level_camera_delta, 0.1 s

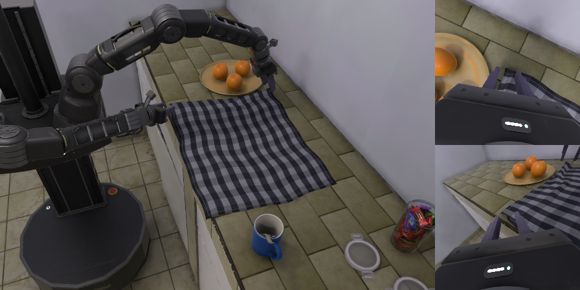R -178 834 1061, 33 44 83, 93 -1 -36, 37. L 232 826 1215, 31 91 27, 55 6 -84, 40. Camera 879, 2 70 72, 100 -2 0

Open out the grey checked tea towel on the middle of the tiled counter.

R498498496 L500498503498484499500
